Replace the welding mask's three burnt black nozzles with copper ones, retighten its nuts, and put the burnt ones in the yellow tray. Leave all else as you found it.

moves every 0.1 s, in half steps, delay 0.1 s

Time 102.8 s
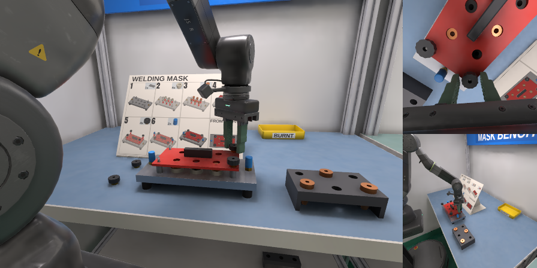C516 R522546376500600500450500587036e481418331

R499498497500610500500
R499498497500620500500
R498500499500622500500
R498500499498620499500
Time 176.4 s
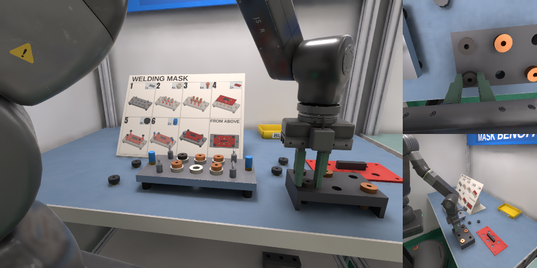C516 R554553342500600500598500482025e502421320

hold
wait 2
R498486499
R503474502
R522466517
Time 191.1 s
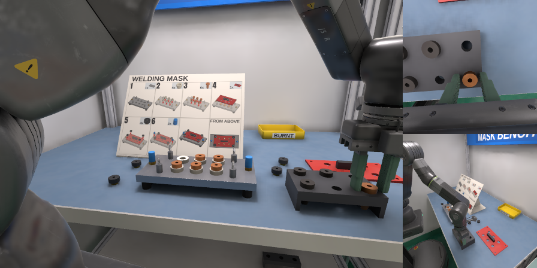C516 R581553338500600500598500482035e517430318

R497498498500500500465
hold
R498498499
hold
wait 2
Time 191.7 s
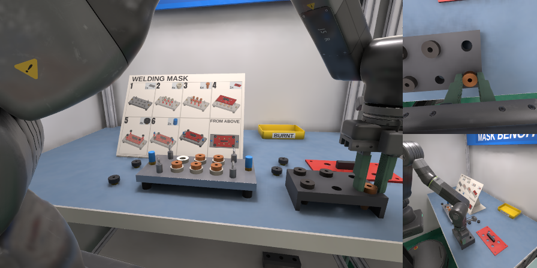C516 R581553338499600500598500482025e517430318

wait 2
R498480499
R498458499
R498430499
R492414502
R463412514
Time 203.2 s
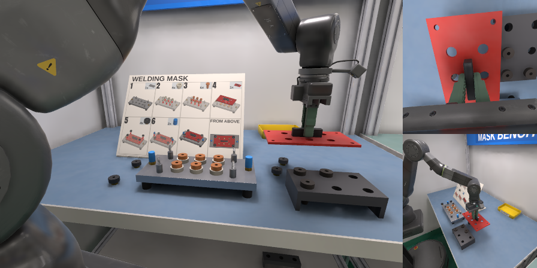C516 R565537376500600500482500402014e504428332

R369496485
R369496485
R369496485
R368496487
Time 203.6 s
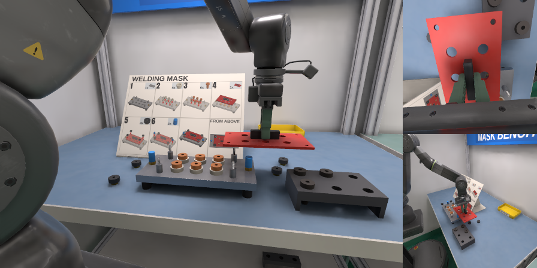C516 R537537373500600500483500402014e488418327

R368496487
R373498487
R389502488
R408508491
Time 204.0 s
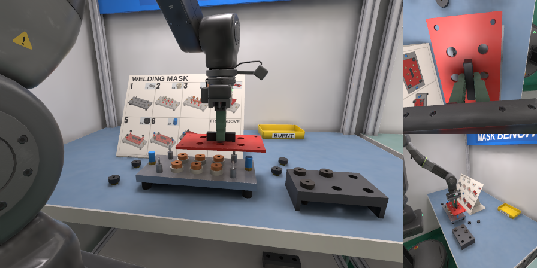C516 R510537371500600500483500402014e473411321

R438512493
R467514496
R489508498
hold
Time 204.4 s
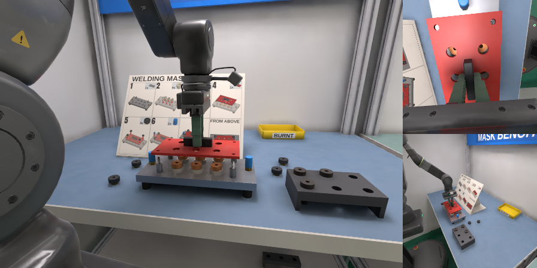C516 R499540369500600500483500402014e467410320

hold
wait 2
R500498500
hold
R501498498
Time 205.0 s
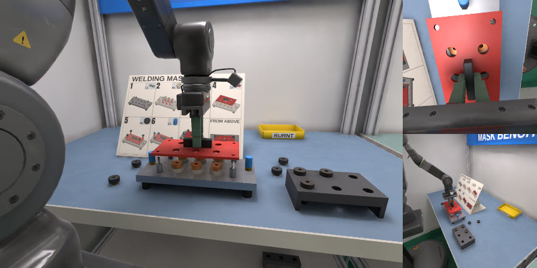C516 R499541370500600500483500402014e467410320

R499498497
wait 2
R499498497
R499502497500502500500
R499506497
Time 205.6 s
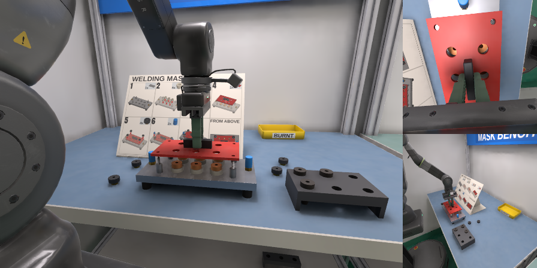C516 R499541369500600500483500402014e467410320

R500508500
R500508500
R499508497
R499508497
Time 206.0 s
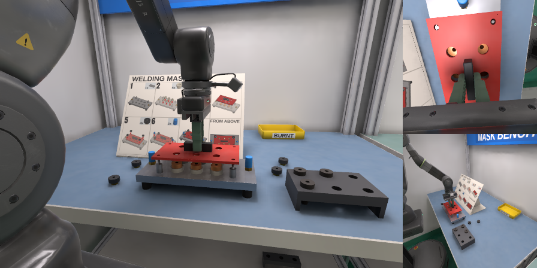C516 R499543370500600500482500402014e468411322

R498506499
R498506499
R499506497
R499508497
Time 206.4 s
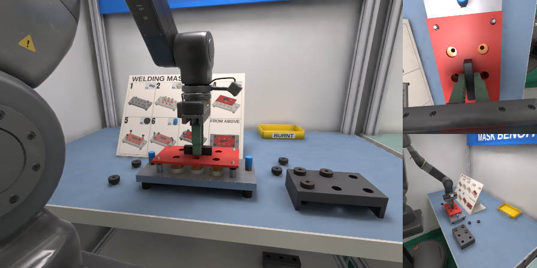C516 R499545370500600500482500402014e468412324

R499508497
R498504499
hold
hold
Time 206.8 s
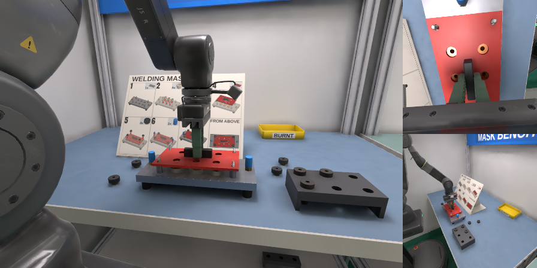C516 R499547369500600500482500402014e469413325

R499496497
hold
hold
R500498500
R500500500500500500521
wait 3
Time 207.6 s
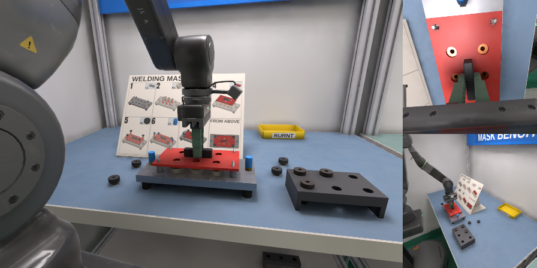C516 R499547369500600500482500402014e469413326

hold
hold
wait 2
R498484499501482498500
R492466502501458498500
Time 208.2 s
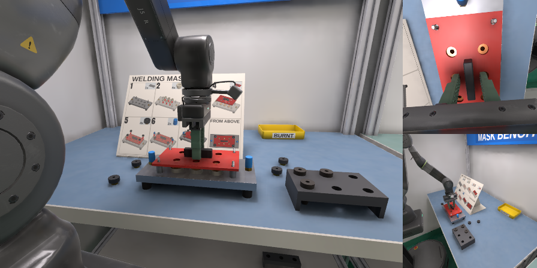C516 R499547369500600500482500402035e469413326

R475456510500428500500
R454456520500404500500
R429472533500392500500
R412488541500388500500
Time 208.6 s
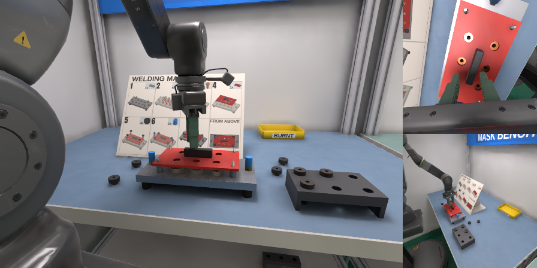C516 R495540371500600500521500402035e465410320

R404498545500388500500
R403500547499390502500
R401500546499390502500
R404502545500390500500
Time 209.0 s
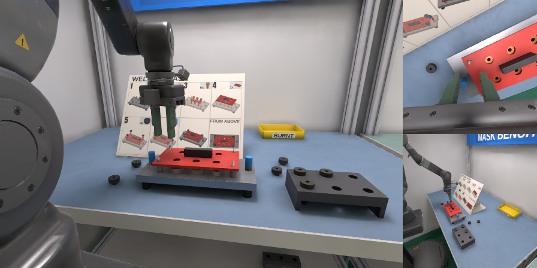C516 R474538381500600500590500457035e456410322

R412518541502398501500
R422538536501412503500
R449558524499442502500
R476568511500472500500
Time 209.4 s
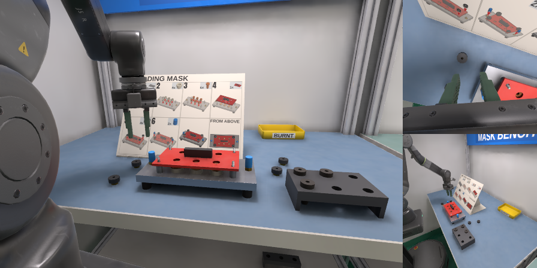C516 R457540389500600500597500523035e448414329

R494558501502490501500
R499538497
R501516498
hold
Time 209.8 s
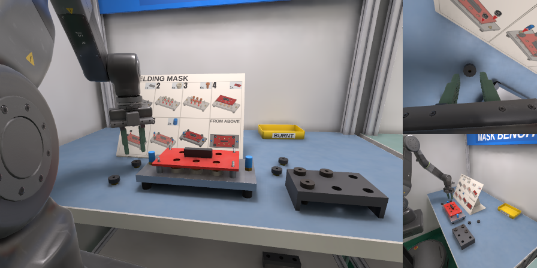C516 R452554392500600500590500543035e445419339

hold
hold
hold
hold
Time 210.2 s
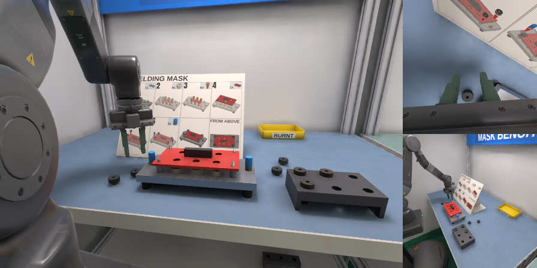C516 R452554392500600500591500542035e445420339

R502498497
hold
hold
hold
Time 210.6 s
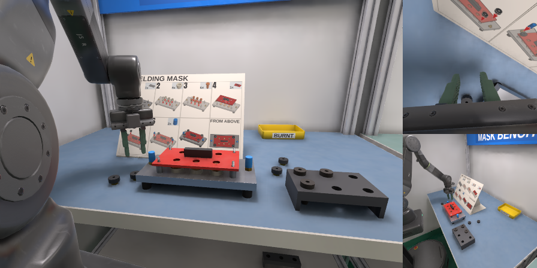C516 R452554392500600500591500542035e445420339

R503498488500484500500
R507498471500462500500
R511498453500436500500
R516500439500416500500
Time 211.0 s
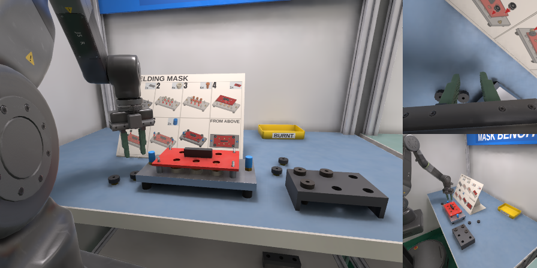C516 R453554390500600500584500554035e446419338

R518500435500410500500
R515498440500416500500
R510498454500436500500
R507500471500460500500
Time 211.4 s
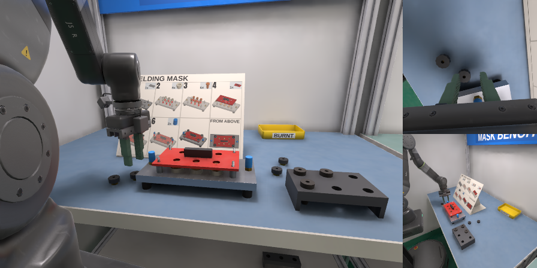C516 R456554376500600500532500595035e447415332

R504500486500480500500
hold
hold
R501508498
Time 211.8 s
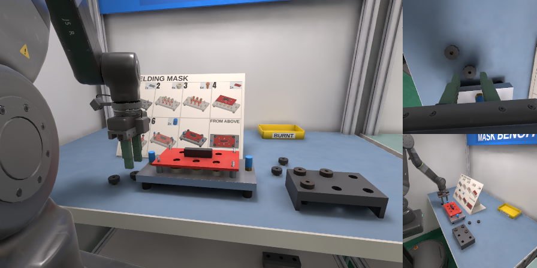C516 R457554373500600500519500598035e448414330

R502520497
R502534497
R501540498
R501532498
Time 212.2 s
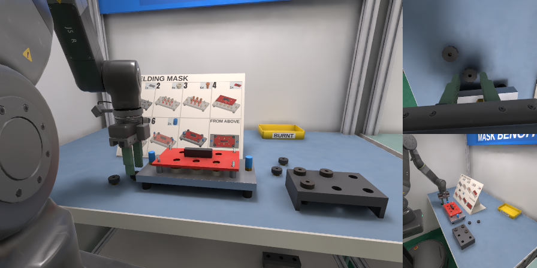C516 R457560373500600500519500598035e447416334

R501520498
R501510498
hold
hold
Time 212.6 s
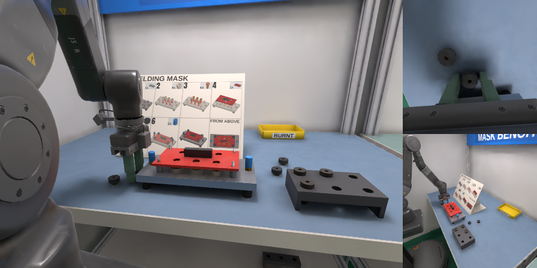C516 R457564373500600500519500598035e446420339

R499498497500500500465
hold
hold
hold
hold
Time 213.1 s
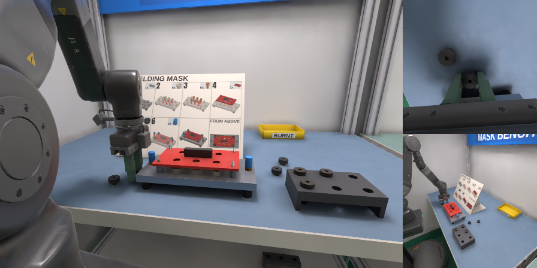C516 R457564373500600500519500598026e446420339

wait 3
R500484500500496500500
R500466500500488500500
R501438498500478500500
R504416498500468500500
R516402505500460500500
